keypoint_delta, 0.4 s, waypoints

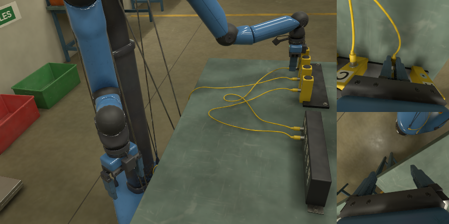R -187 641 613, 0 100 0, 66 0 75, 94. L 516 675 1299, 0 100 0, 30 0 95, 13. Base. Camera 1530, -6 55 83, 99 10 0

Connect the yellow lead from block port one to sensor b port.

R500500500 L504502500497500488505501514 B500500500
